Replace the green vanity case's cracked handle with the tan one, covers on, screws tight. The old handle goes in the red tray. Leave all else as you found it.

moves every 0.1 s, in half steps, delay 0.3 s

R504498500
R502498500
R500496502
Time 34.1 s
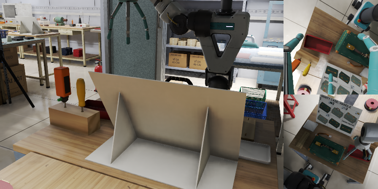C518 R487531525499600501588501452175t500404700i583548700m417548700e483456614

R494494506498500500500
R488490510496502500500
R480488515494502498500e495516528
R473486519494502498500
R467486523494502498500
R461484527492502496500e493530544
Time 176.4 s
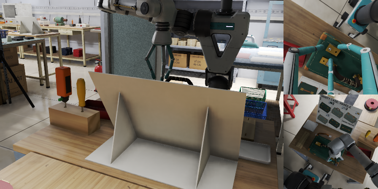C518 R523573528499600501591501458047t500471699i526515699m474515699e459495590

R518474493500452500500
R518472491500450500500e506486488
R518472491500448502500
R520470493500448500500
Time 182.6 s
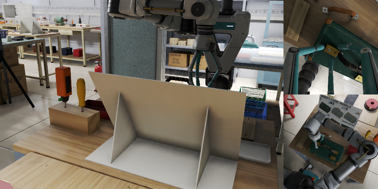C518 R556574495502600499410502544047t500471699i526515699m474515699e479499534

hold
hold
hold
Rt500502500i498499500m502499500
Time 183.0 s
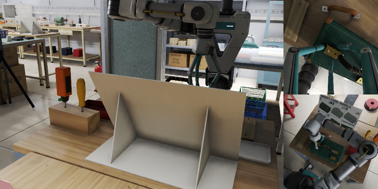C518 R556577495502600499410502544047t500471699i526515699m474515699e478501534

Rt500504500i496498500m504498500
hold
Rt500504500i497498500m503498500
Rt500504500i497498500m503498500
Ri497498500m503498500
Rt500499500i497498500m503498500
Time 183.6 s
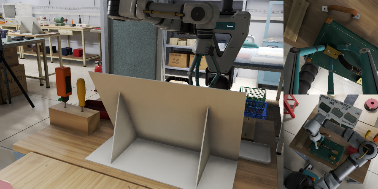C518 R556577495502600499410502544039t500475699i522513699m478513699e478501534

Ri497498500m503498500
Ri497498500m503498500
Rt500501500i499500500m501500500
Rt500506499i494497498m507497498
Rt500510498i488493496m512493496
Rt500512497i485491495m515491495
Ri485492495m515492495
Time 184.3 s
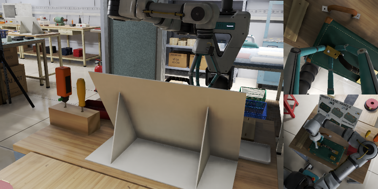C518 R556577495502600499410502544031t500477699i518510699m481510699e478501534

hold
hold
Ri485494495
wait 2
R502496500
R502492500
R502488500
R502484502
R502484502m515494495
R502484502
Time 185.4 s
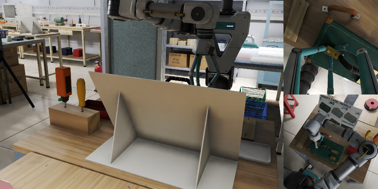C518 R556577495502600499410502544029t500478699i518510699m482509699e478501534

R504486502
R504486500
R504486500
hold
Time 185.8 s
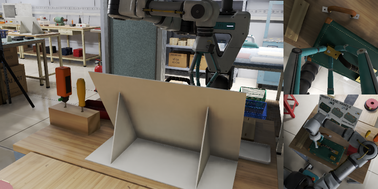C518 R556575495502600499410502544029t500479699i518510699m482510699e478500534

hold
hold
hold
R508498506t500509497i485494495m516494495
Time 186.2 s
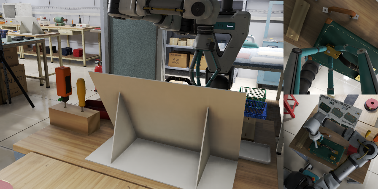C518 R556573495502600499410502544028t500479699i518510699m482510699e479499534

R512498510e500492502
R519498519
R523498527
R525498533
R525498537
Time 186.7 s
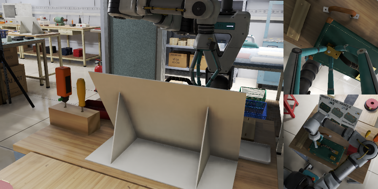C518 R557573496502600499410502544028t500480698i518510699m482511699e479499534

R525500539
R523502537t500507498i483494495
R519510531
R515520524
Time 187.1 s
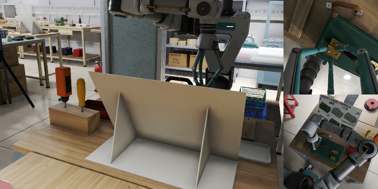C518 R561573501502600499410502544028t500480698i518510699m482511699e480497533

R512524516
R508522510
hold
R504506502
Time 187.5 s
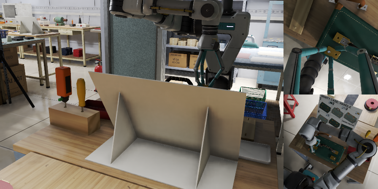C518 R563575505502600499410502544029t500480698i518511699m482511699e481497532

Rm517494494
hold
hold
hold
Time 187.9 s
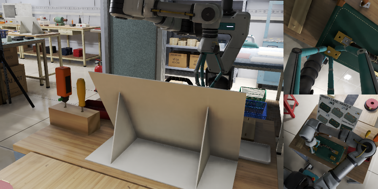C518 R564577506502600499410502544029t500480698i518511699m482511699e481499531

R502500502
hold
R502502502
R502504500
R502504500
R502506500
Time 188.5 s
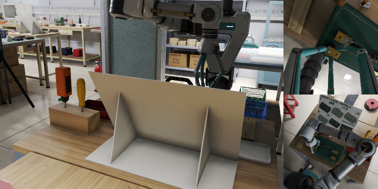C518 R564578506502600499410502544029t500480698i518511699m482511699e481499531

hold
R502504502i482494494
R502498500i483495495
Rm516495495
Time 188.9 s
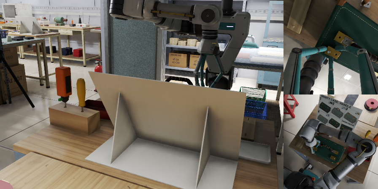C518 R563579506502600499410502544029t500480698i518511699m482511699e481500531

hold
hold
hold
R504498502
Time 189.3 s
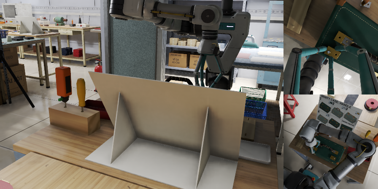C518 R563579506502600499410502544029t500480698i518511699m482511699e481500531

hold
Rt500506499m517494495
Rt500504499i488496496m512496496
Rt500501500i496499499m504499499
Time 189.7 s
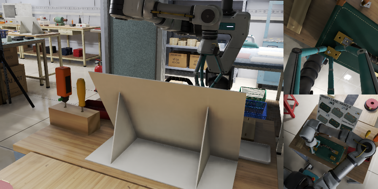C518 R563579506502600499410502544029t500480698i518511699m482511699e481500531

Rt500499500i501500500m499500500
Rt500499500i501501500m499501500
Rt500498500i502501500m499501500
Rt500498500m498501500
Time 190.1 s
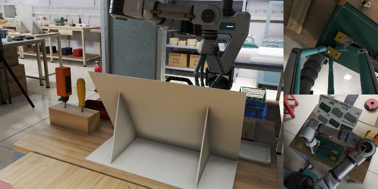C518 R564579506502600499410502544031t500479698i519511699m481512699e481500531

Rt500493500i507504500m494504500
Rt500493500i507504500m492504500
Rt500494501m494503500
Rt500497501m498501500
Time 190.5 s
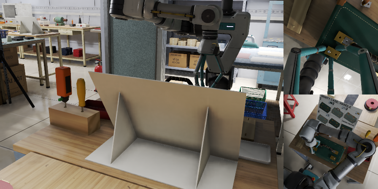C518 R564579506502600499410502544035t500477698i520512699m479513699e481500531

hold
Rt500499500
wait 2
R502498500
R502496500
R502492500
R502484500
R504476502
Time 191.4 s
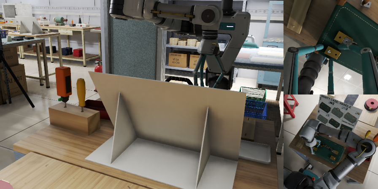C518 R564579506502600499410502544050t500468699i527516699m473516699e481500531

R502466502
R500458502500502500500
R498452502500514500500
R496450502500530500500
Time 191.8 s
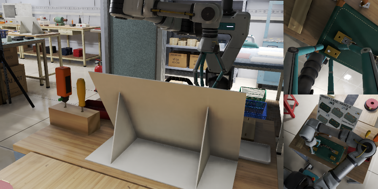C518 R564576506502600499410502544050t500468699i527516699m473516699e481498531

R496452502500542502500
R494452502500550502500
R494452502500552500500
R490454502500552500500e489466530
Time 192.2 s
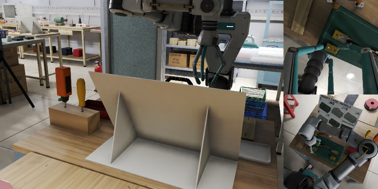C518 R563569506502600499415502552050t500468699i527516699m473516699e480496533

R482464501500552500500
R476476501500552500500
R470486499500552500500
R466492499500552500500
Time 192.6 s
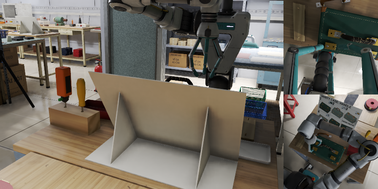C518 R561562507501600499435502576050t500468699i527516699m473516699e480489537

R464494499500552502500
R464494501500552502500
R464494501500552502500
R464494501500552500500
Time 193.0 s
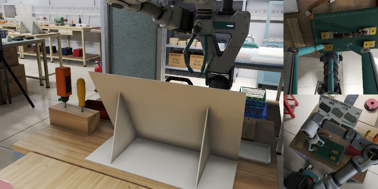C518 R556560507501600498456502590050t500468699i527516699m473516699e477488541

R464494501500552500500
R464496499500552500500e479494543
R464496499500550500500e481496541
R462496499500550500500
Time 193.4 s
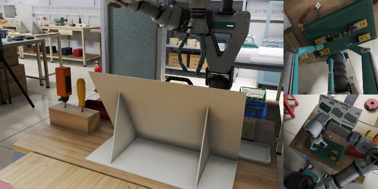C518 R551559508500600498483502598050t500468699i527516699m473516699e474487547

R462494499500550500500
R462494499500552502500
R464504499500550502500
R468516499500546502500
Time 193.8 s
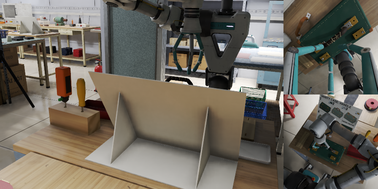C518 R544559508500600498514502599050t500468699i527516699m473516699e470487554

R476530499500536500500
R486538498500524500500
R494538498
R498532498500506500500
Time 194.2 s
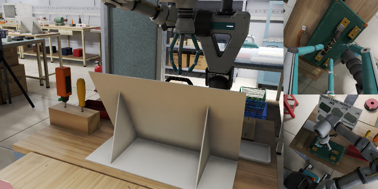C518 R539561508499600498538502592050t500468699i527516699m473516699e468488558

R502524500
R502516502
hold
hold
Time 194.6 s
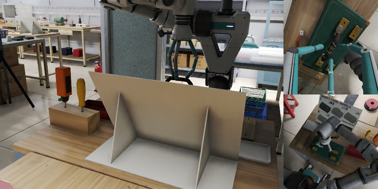C518 R538566507500600498544502590050t500468699i527516699m473516699e467490558

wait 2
Rt500505500i497498500m504498500
hold
Ri497498500m504498500
Rt500504500i497498500m503498500
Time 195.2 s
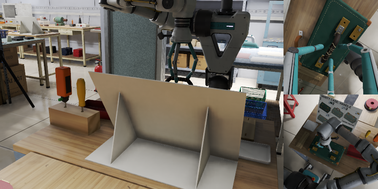C518 R538568508500600498544502590050t500468699i527516699m473516699e467491558

Rt500504500i497498500m503498500
Rt500504500i497498500m503498500
Rt500504500i497498500m503498500
Rt500504500i497498500m503498500
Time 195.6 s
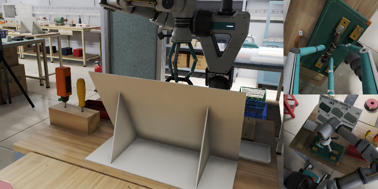C518 R538568508500600498544502590040t500474699i523514699m477514699e467491558

Rt500504500i497498500m503498500
Rt500504500i497498500m503498500
Rt500504500i497498500m503498500
Rt500504500i497498500m503498500
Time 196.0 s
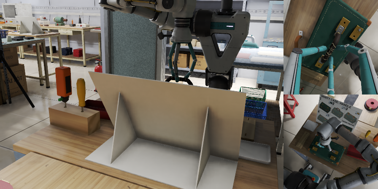C518 R538568508500600498544502590029t500480699i519511699m481511699e467491558

Rt500499500i501500500m504498500
Rt500499500m504497500
Rm504497500
Rm504497500
Rm504497500
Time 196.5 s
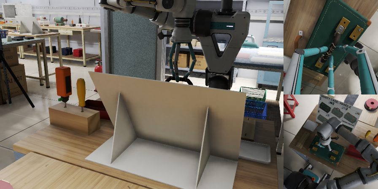C518 R538568508500600498544502590023t500483700i516510699m484510699e467491558

Rm505496500
Rm505496500
Rm506495499
Rm506495499
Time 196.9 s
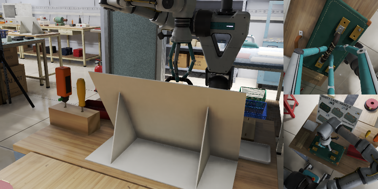C518 R538568508500600498544502590023t500481700i518510699m488508700e467491558

Rm506495499
Rm503497498
Rt500507498i494497498m507494496
Rt500512496i488494496m512491493
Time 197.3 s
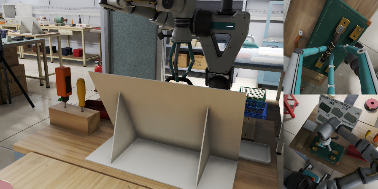C518 R538568508500600498544502590020t500480700i518510699m492506701e467491558

Rt500515495i485492495m516488492
hold
Ri495494498m511487494
Ri497494498
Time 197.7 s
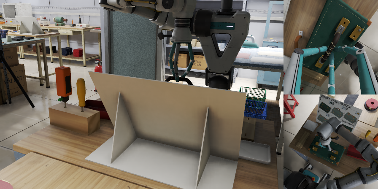C518 R538568508500600498544502590012t500482699i510507697m497506699e467491558

hold
hold
Rm510487494
hold
Ri497494498m509486494
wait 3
R504492500i498493499m508485495
R504488500
R502486500e500490510
R502484502e502492508
R502486502
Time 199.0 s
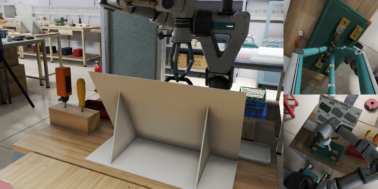C518 R538568508500600498544502590010t500482699i509506696m498506698e467491558

R504486500
Ri498494499m507485495
hold
Rm505485495
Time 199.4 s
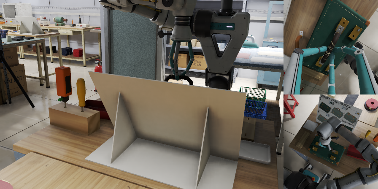C518 R538566508500600499544502590010t500482699i509505697m498505699e467489559

hold
R502498502
hold
hold
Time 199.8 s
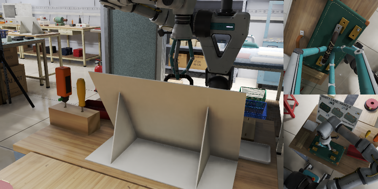C518 R538565507500600498544502590010t500481699i510504697m499505699e467489559

R502492500
R502486500
R500476500
R496470502
R484468504
R470470503500498500500
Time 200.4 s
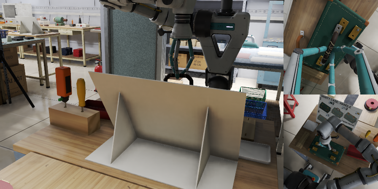C518 R538564507500600498544502590010t500481699i510504697m499505699e467489559

R446478502500496500500
R424486502500494502500
R410492501500494502500m504485495e472522571
R404496503500494502500
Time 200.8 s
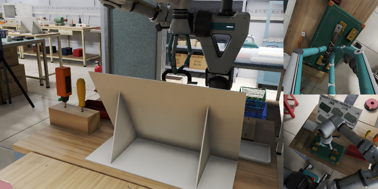C518 R534560508500600498543501590010t500481699i510504697m499505699e467488562

R404498503500494500500
R404500505500494502500
R402500507500494502500
R402500507500494502500
